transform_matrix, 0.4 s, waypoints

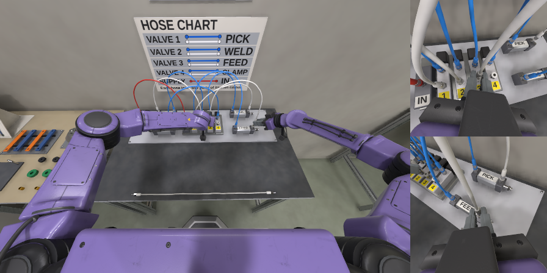R 637 -291 104, 54 47 -70, 66 -75 0, 13. L 655 -24 108, 68 -23 -70, -32 -95 -1, 13. Base. Head 0 54. Camera 123 0 684, 58 0 -81, 0 -100 0
right matrix: 0.526 0.657 0.540 0.637 0.455 -0.754 0.474 -0.291 0.719 -0.003 -0.695 0.104; gripper: 0.013
left matrix: 0.659 -0.325 0.679 0.655 -0.231 -0.946 -0.228 -0.024 0.716 -0.006 -0.698 0.108; gripper: 0.013
base: 0.000 0.000 0.000
head: 0.001 0.949

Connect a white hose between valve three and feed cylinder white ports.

right matrix: 0.520 0.657 0.546 0.635 0.461 -0.754 0.468 -0.290 0.719 0.008 -0.695 0.098; gripper: 0.000
left matrix: 0.659 -0.325 0.679 0.653 -0.225 -0.946 -0.234 -0.025 0.718 0.002 -0.696 0.103; gripper: 0.000
head: -0.001 0.948
